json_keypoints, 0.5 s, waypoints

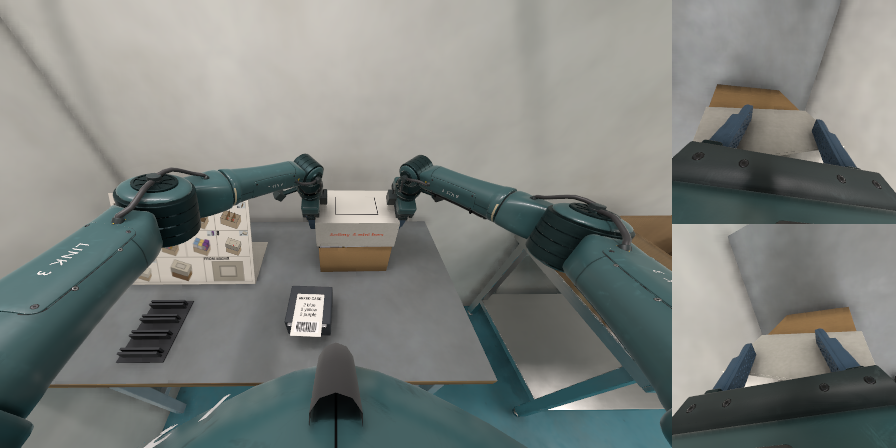R 673 -191 190, 37 1 -93, -93 0 -37, 82. L 672 71 193, 37 1 -93, 93 0 37, 82. Base. Head 0 42. Camera 113 0 648, 74 0 -67, 0 -100 0
{"right": {"points": [628.7, -191.4, 301.5, 720.1, -190.7, 208.6, 625.5, -190.9, 171.2]}, "left": {"points": [627.1, 69.0, 304.6, 719.0, 70.6, 212.2, 624.6, 70.6, 174.3]}, "base": [0.0, 0.0, 0.000], "head": [0.000, 0.731]}

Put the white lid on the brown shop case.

{"right": {"points": [628.4, -189.9, 279.2, 719.7, -185.9, 186.3, 625.2, -188.3, 148.9]}, "left": {"points": [622.3, 64.7, 282.6, 714.1, 67.9, 190.1, 619.8, 66.2, 152.3]}, "base": [-0.1, -0.1, 0.000], "head": [0.002, 0.731]}
